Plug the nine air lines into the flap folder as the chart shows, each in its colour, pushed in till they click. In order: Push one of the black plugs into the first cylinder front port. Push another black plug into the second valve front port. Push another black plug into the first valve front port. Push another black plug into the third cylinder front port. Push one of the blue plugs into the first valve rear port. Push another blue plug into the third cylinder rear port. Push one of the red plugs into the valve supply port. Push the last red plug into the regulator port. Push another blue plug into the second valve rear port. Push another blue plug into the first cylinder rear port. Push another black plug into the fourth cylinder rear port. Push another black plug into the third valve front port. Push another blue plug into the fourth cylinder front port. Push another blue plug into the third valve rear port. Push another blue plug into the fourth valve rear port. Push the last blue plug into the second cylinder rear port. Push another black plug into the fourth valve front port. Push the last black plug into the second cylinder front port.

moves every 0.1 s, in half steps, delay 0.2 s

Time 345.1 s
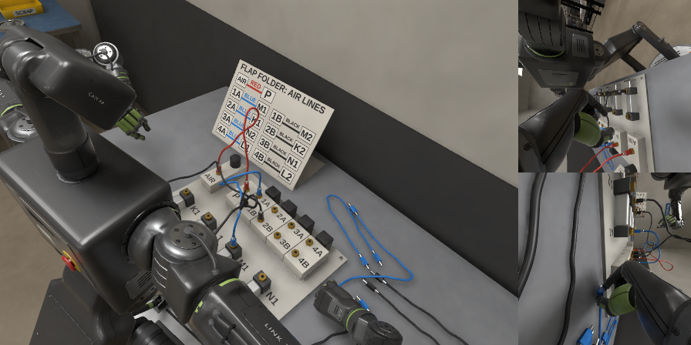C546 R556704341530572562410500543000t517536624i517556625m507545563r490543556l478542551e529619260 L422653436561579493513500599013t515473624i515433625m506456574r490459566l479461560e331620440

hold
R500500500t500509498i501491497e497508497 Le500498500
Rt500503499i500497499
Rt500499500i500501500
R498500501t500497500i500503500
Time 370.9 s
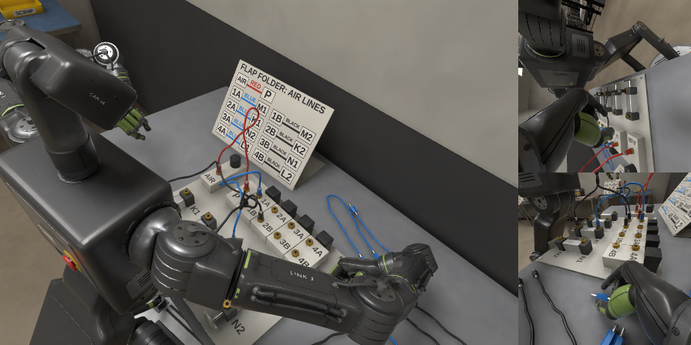C546 R558702342453574452429500571011t515529624i515565625m506544574r490540566l478539559e552635305 L422653437561579492513500599013t515473624i515433625m506456574r490459566l479461560e331620440

R499510498507500505500
R500508500504500505500
R499506498503500503500
R499506498
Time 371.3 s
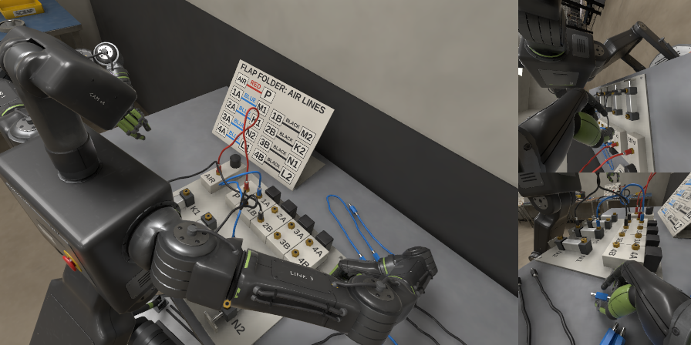C546 R558703342451574455429497571011t515529624i516564625m506544574r490540566l478539559e551637306 L422653437561579492513500599013t515473624i515433625m506456574r490459566l479461560e331620440

R499504498e501498507
R499504498
R499504498
hold
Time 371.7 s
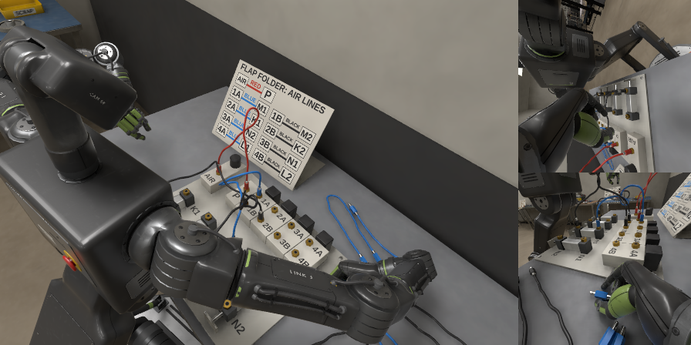C546 R558705342450574455429495570011t516529624i516564625m506544574r490540566l478539559e551638307 L422653437561579492513500599013t515473624i515433625m506456574r490459566l479461560e331619440

Rt497500500
Rt497503500i500496500
hold
Rt498504500i500496500
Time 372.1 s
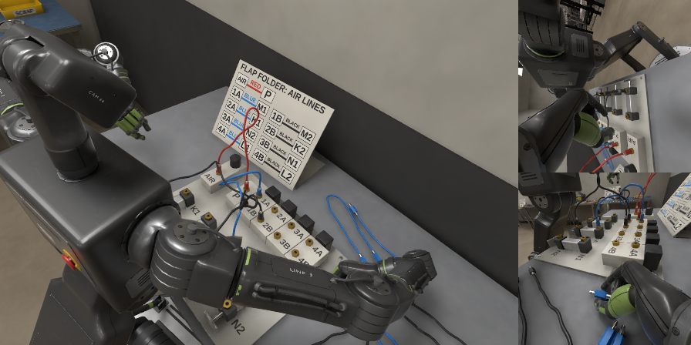C546 R558705342450574455429495570010t517529624i516564625m506544574r490540566l478539559e551638308 L422653437561579492513500599013t515473624i515433625m506456574r490459566l479461560e331619440

Rt498504500i500496500
Ri500496500
Rt497504500i500499500
Rt498505498i501495498
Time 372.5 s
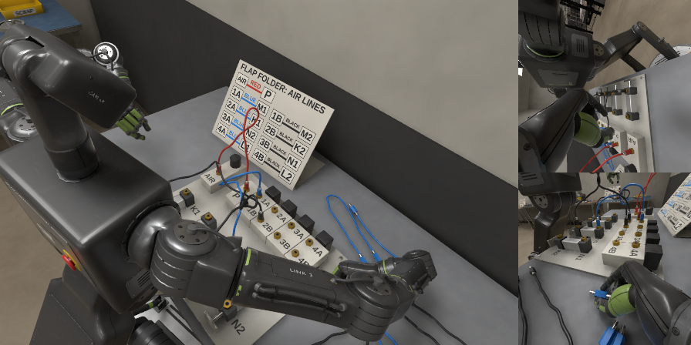C546 R558705342450574455429495570005t518532624i516560625m506544574r490540566l478539559e551638308 L422653437561579492513500599013t515473624i515433625m506456574r490459566l479461560e331619440

Rt499517494i503483493m500500498r500501498l501500498
Rt501527488i505473487m500500497r500500497
Rt501530486i506471485m500500497l501500497
Rm500500497r500500497
Rm500500497r500500497l500500498
Rm500500497l500500498
Rm500500497r500500497l500500498
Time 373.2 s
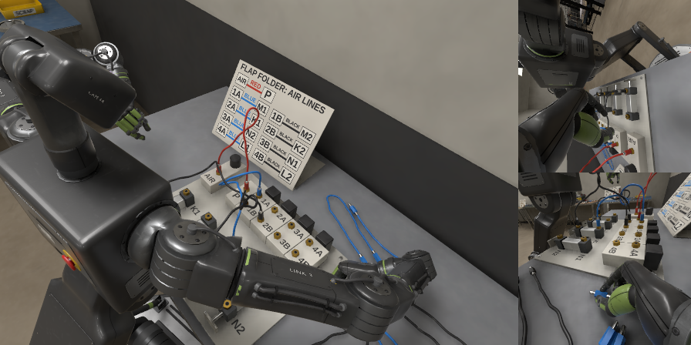C546 R558705342450574455429495570000t518535624i516556624m506544571r490540563l479539556e551638308 L422653437561579492513500599013t515473624i515433625m506456574r490459566l479461560e331619440

hold
Rt501528487m500500497r500501497l500501498
R497500500
hold
R499498498m500500497r500501499l500501498
hold
